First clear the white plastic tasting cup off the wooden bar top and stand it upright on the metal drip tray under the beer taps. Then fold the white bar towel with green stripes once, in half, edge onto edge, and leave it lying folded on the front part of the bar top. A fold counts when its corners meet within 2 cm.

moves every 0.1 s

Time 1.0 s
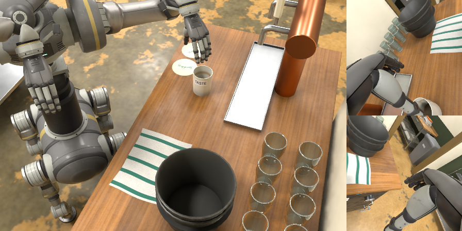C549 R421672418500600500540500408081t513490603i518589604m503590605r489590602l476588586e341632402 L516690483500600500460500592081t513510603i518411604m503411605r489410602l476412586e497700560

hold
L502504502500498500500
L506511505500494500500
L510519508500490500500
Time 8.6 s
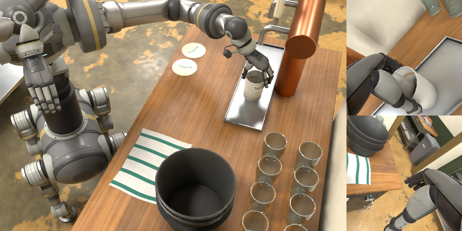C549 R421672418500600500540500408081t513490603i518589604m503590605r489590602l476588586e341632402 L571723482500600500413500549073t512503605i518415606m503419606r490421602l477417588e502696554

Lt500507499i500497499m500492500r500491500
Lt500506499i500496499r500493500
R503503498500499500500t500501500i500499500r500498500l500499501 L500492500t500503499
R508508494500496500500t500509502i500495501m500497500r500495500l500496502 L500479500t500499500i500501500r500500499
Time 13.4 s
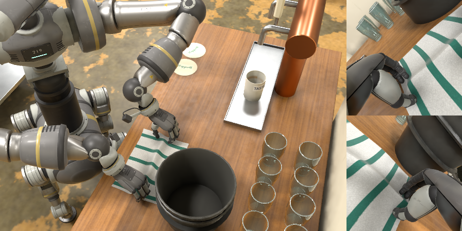C549 R473740387500600500592500461026t512518605i517557606m503557605r490557602l476558592e373683393 L492740433500600499408500539031t511486604i517442605m503444605r490443602l477442591e515666501

Rt501505500 Lt504470491i500515496m500507498
Rt502512497i500493498m500497499r500497500l500497500 Lt506456480i500523491m500510496
Rt503527491i500485495m500493497r500494500l500494500 Lt505463480i499521491m500511496r500503500l500504500
Rt504533486i499482494m500491497 Lt502481490i499513495m500507498r500504500l500505500
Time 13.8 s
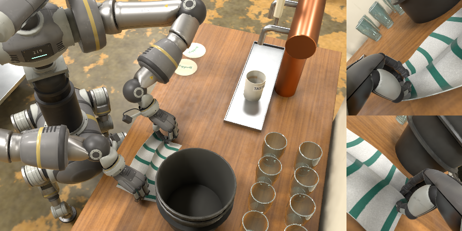C549 R473741387500600500592500461002t514535601i517548603m504551603r490552602l476553592e373683393 L492741433500600499408501539000t517463599i522453602m503451603r490449602l477447591e515666501

Rt502519492i500489496r500496500l501496500 Lt500488496i496509498m501504500r500505500
Rt501508497i500494499m500497500r500497500l501497500 Lt498494499i495506499m501503500r500504500l500504500
Rt501504499i500496499m500498500r500496500l500497500 Lt498498500i498506499m500502500r500504500l500504500
Rt500500501i500497500m500499501l500497500 Lt498502502i499505500m500501501r500504500
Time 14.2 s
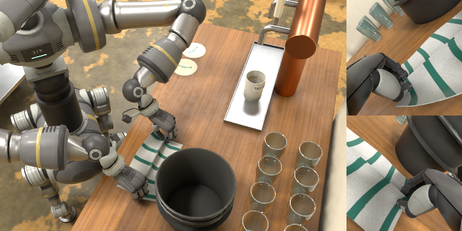C549 R473741387501600500592499461001t514534601i518548604m503549604r490548603l477549592e373683393 L492740433501600499408501539000t515463600i518452604m503452603r490454602l477453592e515666501

Rt500499501i500498500r500497500l500497500 Lt498503502i499504500l500502500
Rt499498501r500497499 Lt498504502i499503500l500502500
Rt499498501i500500501l500498500 Lr500502500l500502500
Rt499497501 Lt500502501i500501500l500502500
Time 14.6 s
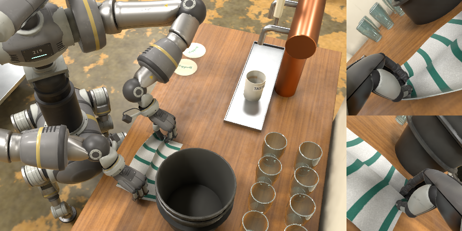C549 R473741387501600500592499461003t513532603i518547604m503548604r489546602l477546592e373683393 L492740433501600499408501539003t513468603i517454605m504453604r490457602l477455592e515666501

Rr500498500 Lt500502501m500500501
Rl500499500
Rt501508498i500496499m500497500 Lt501491497i500506498m500503499
Rt503523490i499488495m500493498 Lt503477489i499514494m500507497r500501500l500501500
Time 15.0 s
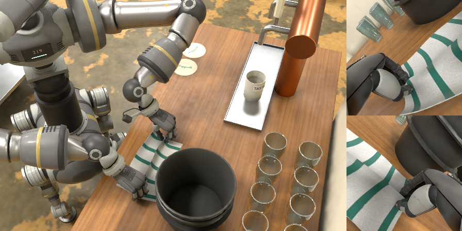C549 R473741387501600500592499461001t513532603i518546605m503547604r489545603l477545592e373683393 L492740433501600499408501539001t514468603i518454605m504455604r490458602l477456592e515666501

Rt505534478i499480489m501490495r500498500 Lt505465478i498521489m500511495
Rt506536475i498478488m501489494l500499500 Lt506464476i498522488m501511495
R499501499501500502500r500497499l500498500 L500500502502500502500t506464475i498523488r500501500l500501500
R499493499501500503500 L500491502503500505500t505464475m501511494r500502500l500502500
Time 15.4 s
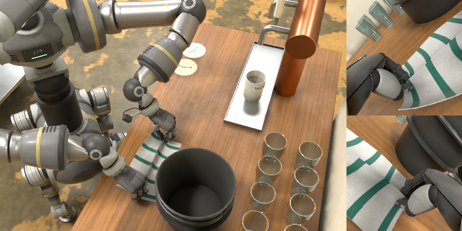C549 R473740387499600501592501461000t514534603i518546605m505547604r489543603l476544592e373683393 L492740434498600500408498539000t515466603i519454605m507456605r490459602l477457592e515666502

R497484502502500505500t505536475i498477488m499488494l500498500 L499482504504500507500i497524487m498512494
R493476507502500506500 L494477509505500509500t504464475
R488477513503500507500i498476487m501487494r501497500 L488478515505500512500t504463475i497525487r500501500l500501500
R482480517504500508500t506537475i498475487l501499500 L483482519506500513500t505463474m499513493r500501500l500501500
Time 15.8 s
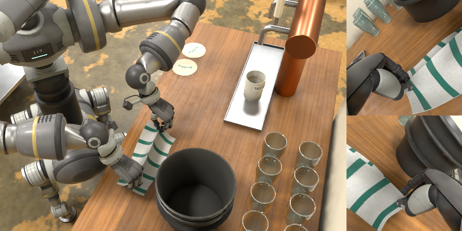C549 R468731391490599504592511461000t514534603i517546605m501545604r489542603l476542592e373677393 L488730438483598506410482539000t515466603i518454606m505456605r490461602l477459592e515664509

R478482521504500509500 L481484522507500513500i497526486
R477482522504501509500t506538474i498474486r500497499l500499500 L480483523507500513500t505463474m500513493r500501500l500501500
R477482522504501509500m503488494l500498500 L480482523506500514500
R478482522505500510500t506539473 L480483523506500514500t504463474i497527486m501512494
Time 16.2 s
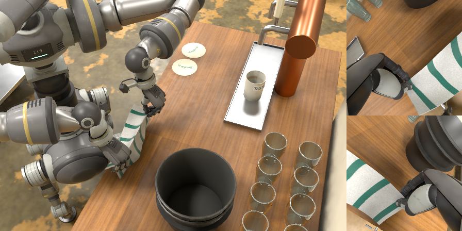C549 R458722401477597510589525462000t515534603i518546606m506546605r489540602l477541592e369669392 L478722448463592515416460536000t515464603i518454606m503461603r490462602l477460592e515664518

R480484520504500509500m501486493 L482485521506500512500t504463474i497528485
R484487515503500507500e496486501 L486488517505501510500
R489492509502500504500r500499500e497490501 L491493511504501507500i497529484m501509494
R495497503501500502500 L496498505502500503500m501510494
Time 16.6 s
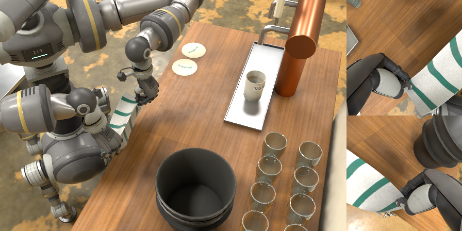C549 R452717407469594513587533463000t515534603i518546606m505545605r489538602l477540592e368664393 L472717455451585520422447534000t515464603i518454607m503461603r490462602l477460592e515665523

Ri497473486 L500500501t505463473
hold
Lt505462473
Ri497473485
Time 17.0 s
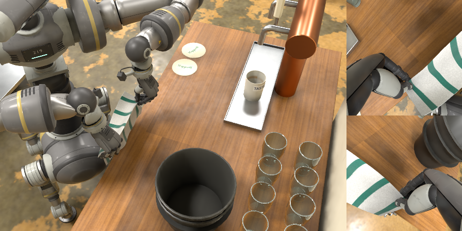C549 R452717408469594513587534463000t516533604i518546606m505545605r489538602l477540592e368663393 L472717455451585520422447534000t515464603i518453607m503462603r490462602l477460592e515666523

hold
hold
Li496531483
hold
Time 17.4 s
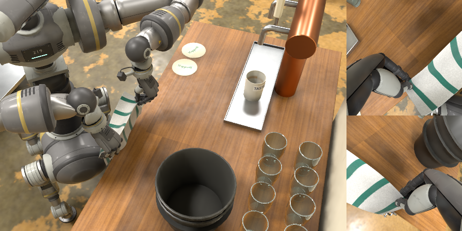C549 R452717408469594513587534463000t516533604i518546606m505545605r489538602l477540592e368663393 L472717455451585520422447534000t516464603i519453607m503462604r490462602l477460592e515666523

hold
Lt504462472m501510494
hold
Lm501510494
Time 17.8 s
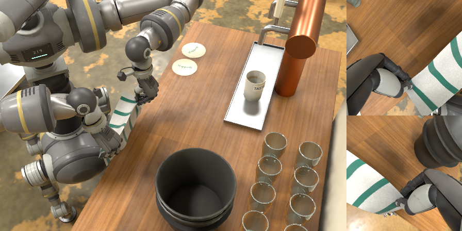C549 R452717407469594513587534463000t516533604i518546606m505545605r489538602l477540592e368663393 L472717455451585520422447534000t516464603i519454607m504462604r490462602l477460592e515666523

hold
hold
hold
hold
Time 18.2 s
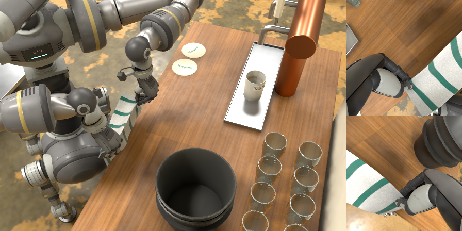C549 R452717407469594513587534463000t516533604i518546606m505545605r489538602l477540592e368663393 L472717455451585521422447534000t516464603i519454607m504462604r490462602l477460592e515666523

hold
hold
R508508495 L509508496499500498500
R517515491 L517515492499500496500
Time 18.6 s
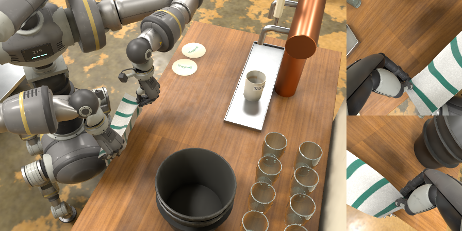C549 R454719406469594513587534463000t516533604i518546606m505545605r489538602l477540592e369664393 L474719454453586520421449534000t516464603i519454607m504462604r490462602l477460592e515666524

R522519490 L522518490498500495500
R521519489 L522519490498500494500
R519518490 L520518492498500494500
R518518491 L519518492498500495500e501508500
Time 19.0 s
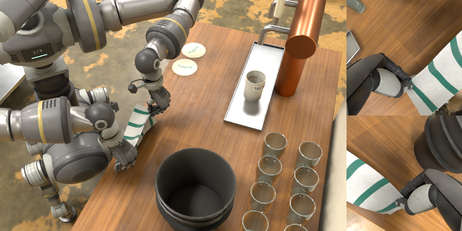C549 R463727403468594513587534464000t516533604i518546606m505545605r489538602l477540592e377670395 L483727450459590518418455535000t516464603i519454607m504462604r490462602l477460592e515668523

R516518492 L517518493498500495500
R513517493 L515518494498500495500
R511517493 L513517494498500495500
R511517493 L512517495498500496500
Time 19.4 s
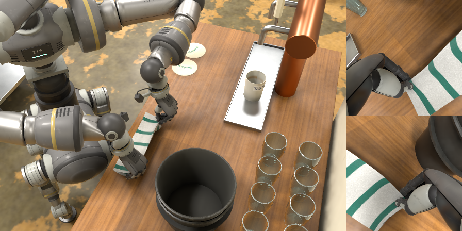C549 R469734400468594513587534464000t516533604i518546606m505545605r489538602l477540592e383675398 L489734447465592515415461536000t516464603i519454607m504462604r490462602l477460592e515670522

R511516494e511516505 L511517496498500496500
R509513495t504539474e508519504 L510514496498500496500t504462473i496530484
R505508496499500497500t502530484i498482491m499493496r500505501l499504501 L507509497498500495500t502472483i497521490m500503497r499495501l498495501
R503503497497500494500t498506497i499500498m499505499r499515502l498512501 L504503498497500493500t498496497i499503497m500489501r499488501l498488501
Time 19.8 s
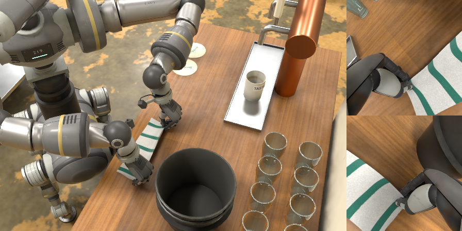C549 R473739398471595512588531463000t515534604i518546606m504546606r489541603l476542593e387681400 L493739446470595512413468537000t515464603i519453607m503461604r489459603l476457592e516671521

R501500498496500492500t497488501i499511499m499512500r500518500l499518500 L502500499496500491500t497514501i499489499m500483502r499482500l500481500
R502500499496500490500t497484501i499513499m500512500r500512499l501516499 L503501499495500490500t497518501i499486499m500485501r500487499
R503501498495501489500t498484501m500509500r501508499 L504502498495500488500t497519501i499489498m500484500r501492499
R504501498495500488500t499493500i500505500m500504500 L505501498495500487500t499508500i500496499m500492500r501495500l501496499
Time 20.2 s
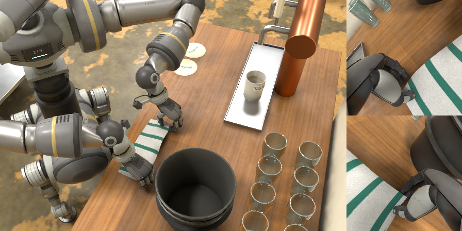C549 R475739397486599506591515461027t512520604i517559605m504559605r489557602l477560592e382682397 L495739445487599506409485539028t512481604i518440605m503441605r489443602l477440592e516671520

R505500498495500488500t500499500i500501500m500501500 L505500498495500488500t500501501m500497501
R506500498495500489500i500499500r500501500l500501500 L505500497495500490500i500501501r500498500l500499500
R506501498496500491500 L506501497495500491500
R505502498497500492500 L506502497496500492500t500499500
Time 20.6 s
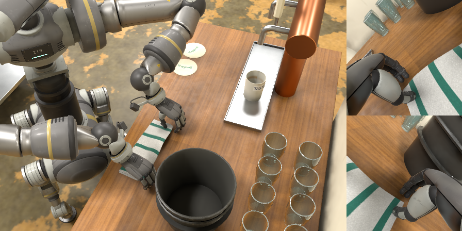C549 R478739396502600499592498461027t513520604i517559605m504559605r489559602l477561592e377684395 L498739444502600499408502540028t512481605i518441606m503441606r489441602l477439592e516671518

R505503498497500494500 L505503498498500494500i500501500
R504503498498500497500 L503503499499500497500
hold
L502504499
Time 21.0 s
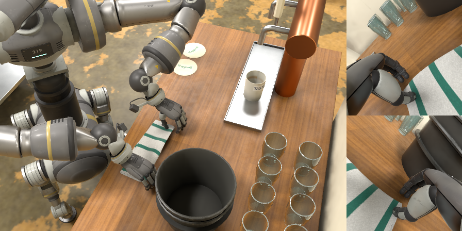C549 R479740396506600497592493461027t512519604i517559605m504559605r489559602l477561592e377685395 L499739443506600497408507540028t512482605i518441606m503441606r489441602l477439592e516671517

hold
hold
R497493501501500502500 L499495502501499501500t501497500
R494483502502500504500t500498500i500503500m500502500r500503500l500503500 L497485504502499503500t501498500i500498500m500499500r500498500l500498500
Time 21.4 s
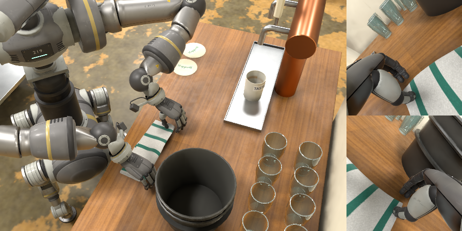C549 R478738396504600498592496461027t512520604i517559605m504559605r489559602l477561592e377685395 L498738444504600498408505539027t512480605i518441606m503441606r489441602l477439592e516671517

R489472501502500504500t500495500i500505500m500505500r500506500l500505500 L497474505502500505500t501504500i500495500m500496500r500495500l500495500
R483467499502500503500t500498500i500502500m500501500r500502500l500502500 L500467509502500506500t500501500i500499500m500500499r500499500l500499500
R479465495501500502500t500496500i500503500m500503500r500503500l500503500 L506464512503500506500t500504500i500498500m500498500r500498500l500498500
R478465493t500498500m500501500r500501500l500501500 L510464513503500506500t500501500i500500499m500499500r500501500l500501500
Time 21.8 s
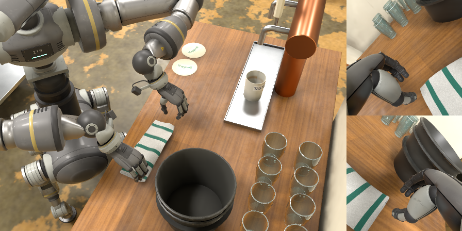C549 R470723395500600500592500461035t512516604i517563605m504563605r489564602l476565592e371676392 L499723448495600502408495539032t513483605i518438606m503438605r489438602l477436592e515671527

R477465492t500495500i500505500m500505500r500505500l500505500 L512465513503500506500t500504500i500496500m500496500r500496500l500496500
R478467493t500499500i500501500m500501500r500501500l500501500 L511467512503500506500t500501500i500499500m500499500r500499500l500499500
R483474494t500496500i500503500m500504500r500504500l500504500 L509474509502500504500t500504500i500497500m500497500r500496500l500497500
R489483496t500494500i500506500m500506500r500506500l501506500 L506482506501500502500t500506500i500494500m500494500r500494500l500494500
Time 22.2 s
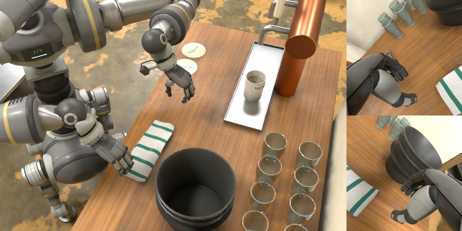C549 R462710391500600500592500461042t512512604i517567605m504567605r489567602l476570592e362668390 L503710453488599505409487539039t513486605i518435605m503435605r489434602l477433592e513675535

R495492498t500490500i500509500m500509500r500509500l501506500 L503492503501500501500t500509500i500491500m500491500r500491500l500491500
R498497499t501489500i500511500m500511500r500510500l501506498 L501498501t500511500i500490500m500490500r500490500l500490499
Rt501489500i500511500m500511500r500511500l500509496 Lt500511500i500490500m500489500r500489500l500492497
Rt500489500i500510500m500510500r500511500l500507497 L500500500t500511500i500489500m500489500r500489500l500492497
